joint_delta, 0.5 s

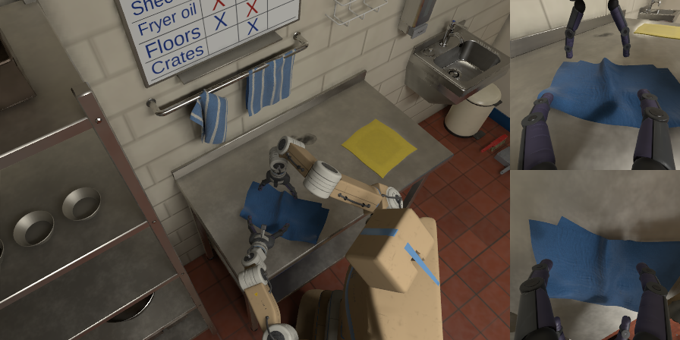R joints 134 -16 129 98 60 36 17, 416 -364 944, -1 0 -100, -100 9 0, 126, tips 0 -74 146, 0 74 147. L joints 78 -9 -73 56 -43 13 147, 431 -227 941, -3 -91 -42, -100 4 0, 126, tips 0 75 146, 0 -74 147. Torso joints 414. Camera 298 440 2299, 14 -55 -83, -98 -20 -3

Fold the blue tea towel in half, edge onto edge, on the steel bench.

R463577515378498535532463t500519500i500476500 L500500500501500500500500t500500500i500500500
